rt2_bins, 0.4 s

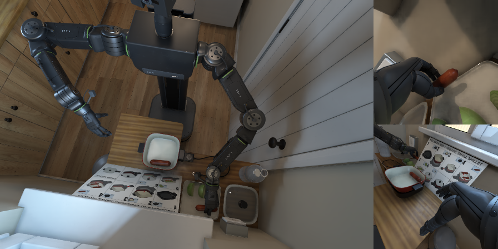R 382 -227 195, -17 38 -91, 91 41 0, 81, tips 13 -10 103, 18 89 104, 3 89 105, -10 90 102, -24 88 86. L 690 303 70, 50 4 -87, -86 -8 -50, 21, tips 12 -22 104, 20 -56 105, 5 -56 105, -8 -35 48, -18 -35 43. Base. Camera 581 132 1007, -30 1 -95, -15 99 6

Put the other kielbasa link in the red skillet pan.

0 128 128 128 128 128 128 0 128 128 128 128 128 128 128 128 128 128 128 128 128 128 128 96 104 142 127 149 126 234 128 128 128 128 128 128 128 128 128 128 128 128 128 128 128 128 128 128
